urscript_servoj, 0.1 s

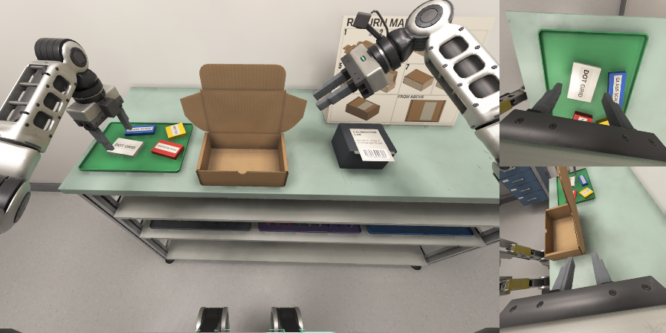R joints 61 39 -41 75 100 -90 -60, 533 -169 172, 2 71 -71, 100 -3 0, 32. L joints 51 35 -24 69 44 -109 -96, 531 366 60, 0 0 -100, 98 -22 0, 75. Torso joints 427. Base. Head 0 52. Camera 115 0 443, 62 0 -78, 0 -100 0
servoj([1.0700, 0.6746, -0.7193, 1.3094, 1.7451, -1.5654, -1.0446]) # right
rq_move(181) # right
servoj([0.8863, 0.6070, -0.4260, 1.2015, 0.7617, -1.9092, -1.6693]) # left
rq_move(81) # left
set_torso([0.427])
set_base([0.000, 0.000, 0.0000])
set_head([-0.0017, 0.9009])

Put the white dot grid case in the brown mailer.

servoj([0.8526, 0.6039, -0.4309, 1.1817, 0.7542, -1.8594, -1.6798]) # left
set_base([0.000, 0.000, -0.0005])
set_head([0.0002, 0.9000])
